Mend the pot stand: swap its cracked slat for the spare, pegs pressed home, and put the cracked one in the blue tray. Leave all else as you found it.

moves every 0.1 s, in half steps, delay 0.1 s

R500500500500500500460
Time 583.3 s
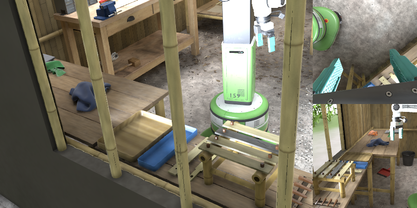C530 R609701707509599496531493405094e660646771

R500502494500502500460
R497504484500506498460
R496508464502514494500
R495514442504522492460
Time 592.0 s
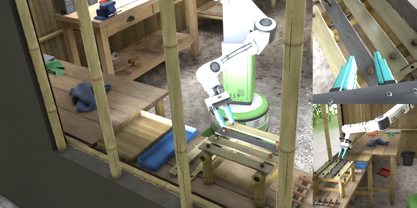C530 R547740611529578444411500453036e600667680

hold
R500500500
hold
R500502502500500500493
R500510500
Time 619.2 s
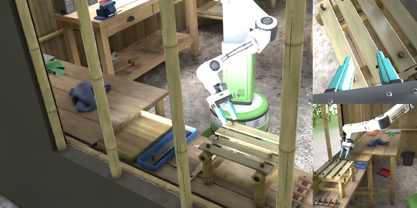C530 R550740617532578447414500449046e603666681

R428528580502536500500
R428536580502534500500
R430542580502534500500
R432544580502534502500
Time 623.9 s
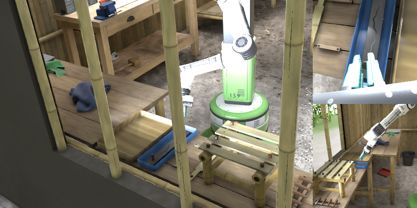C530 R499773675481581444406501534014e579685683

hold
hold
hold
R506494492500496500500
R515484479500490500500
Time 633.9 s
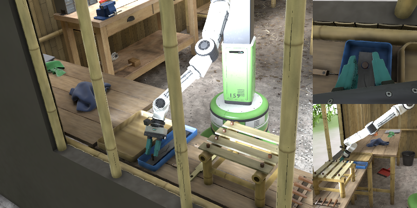C530 R461785628472575440409499541031e537688691

hold
R500498500500500500469
hold
hold
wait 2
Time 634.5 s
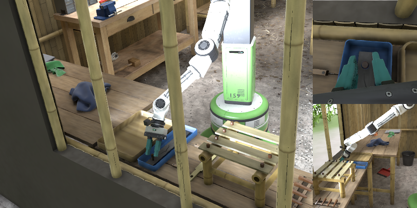C530 R461785628472575440409499541030e537688691

hold
hold
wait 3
R500496500
R500492500
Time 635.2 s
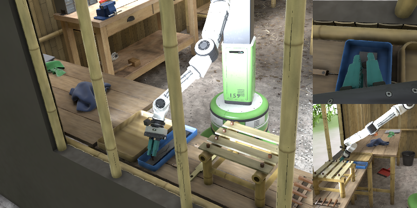C530 R461785628472575440409499541014e537688691

R500478500
R502466500
R502452500
R500444500e526470470
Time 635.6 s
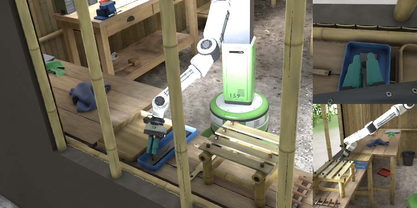C530 R462781628472575440409499541014e540687688

R500452500
R500470500
R500486500
hold
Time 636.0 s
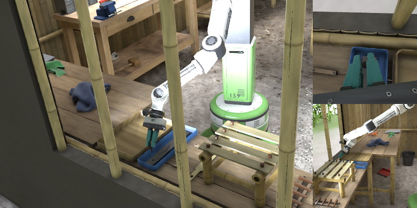C530 R462772628472575440409499541014e545682683

hold
hold
R508494498
R522486493498498500500
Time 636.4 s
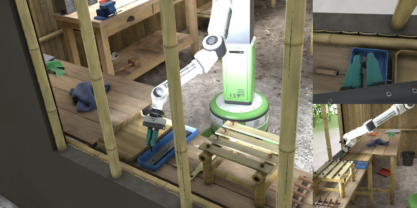C530 R462771628472575440409499541014e545681683

R541472486498496500500
R559462481500494500500
R577450476500492500500
R586446471500490500500
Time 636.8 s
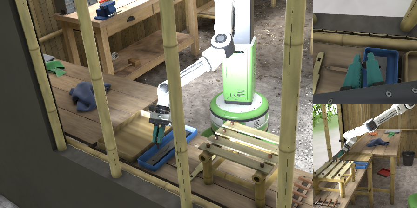C530 R472764625474575439407499538014e554679680

R590444469500490500500
R590444467500488500500
R590444467500488498500
R588444467500486498500
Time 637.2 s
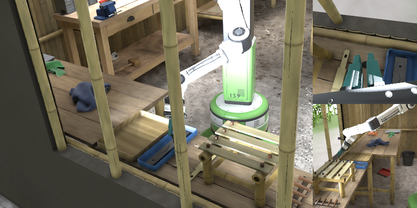C530 R491752618479575437405499530014e573672676

R590444465500484500500
R590446465500482500500e564460500
R594450465498480500500e558462503
R594454465498480500500
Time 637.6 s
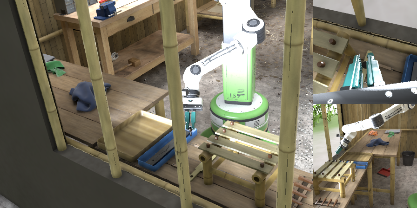C530 R510741610487574434402499518014e588664675

R598460464500478500500
R600466466500476500500
R604476464498476498500
R604484462498480498500
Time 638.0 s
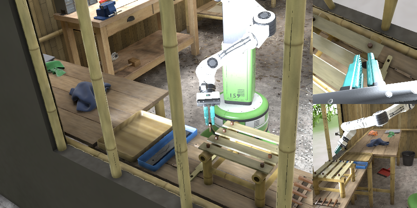C530 R532733603498574433400499502014e600658677

R604492462500482500500
R604498462500484500500
R604502458498486500500
R600502458498488500500
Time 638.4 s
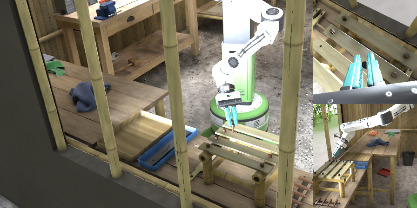C530 R554732594507574433401500489014e609657681

R590504463500490500500
R576504468500492500500
R555504477
R533502486498498500500e504492500
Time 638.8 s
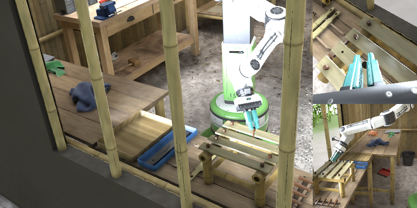C530 R572733586512573433402500482014e614657684

R516500493e502494500
hold
hold
hold
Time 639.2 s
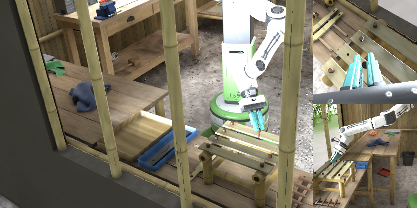C530 R575733585512573433402499481014e615656684

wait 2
R510500495
R521504487502500500500
R539508478
R550512469502500500500
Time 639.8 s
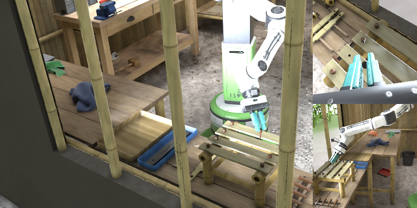C530 R577733583512573433402500481014e615657684

R556512467
R552514469
R539518478500500500500
R521522489
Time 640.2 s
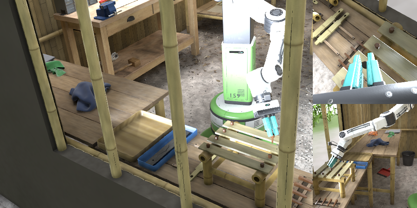C530 R588736577512574434402500481014e613659684

R508518496
R502514498
R500516500
R500518502
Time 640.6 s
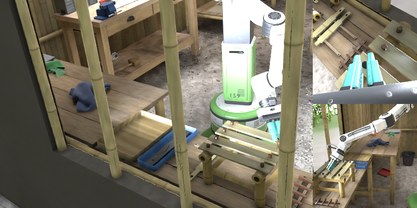C530 R591740575512574434402500481014e611662684

R500520502
R500518500
R498512500
hold
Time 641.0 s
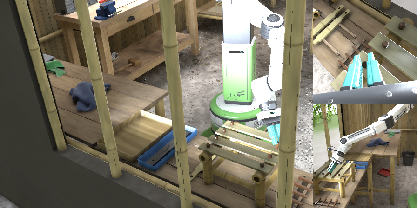C530 R591744575513574434402500481014e610665684

hold
hold
R500506500502500502500
R500514500
